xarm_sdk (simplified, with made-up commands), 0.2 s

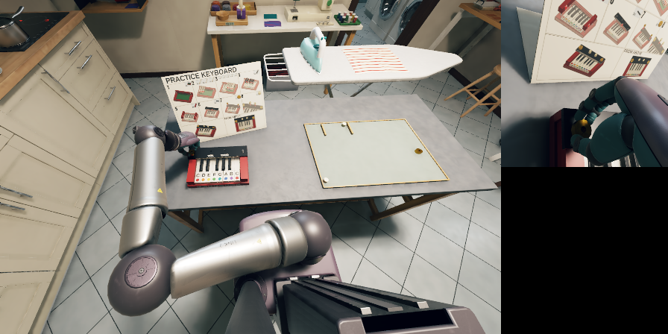R 440 374 82, -2 2 -100, 87 -49 -2, 18, tips 14 30 124, 23 62 125, 6 65 125, -10 42 56, -22 41 51. Base. Head -4 60. Camera 6 150 667, 50 -4 -87, -8 -100 0
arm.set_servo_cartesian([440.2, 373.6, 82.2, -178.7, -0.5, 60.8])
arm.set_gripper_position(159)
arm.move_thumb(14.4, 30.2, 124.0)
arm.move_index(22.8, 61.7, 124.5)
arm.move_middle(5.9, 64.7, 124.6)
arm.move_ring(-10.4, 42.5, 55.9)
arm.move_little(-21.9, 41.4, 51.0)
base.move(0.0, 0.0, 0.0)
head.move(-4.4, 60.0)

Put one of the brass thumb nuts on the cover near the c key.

arm.set_servo_cartesian([442.2, 374.3, 81.7, -179.0, 0.6, 33.3])
arm.set_gripper_position(28)
arm.move_thumb(18.4, 47.2, 118.0)
arm.move_index(22.6, 58.1, 123.4)
arm.move_middle(5.8, 54.0, 120.9)
arm.move_ring(-10.6, 42.8, 55.7)
arm.move_little(-21.3, 41.1, 51.2)
base.move(0.1, 0.0, 0.0)
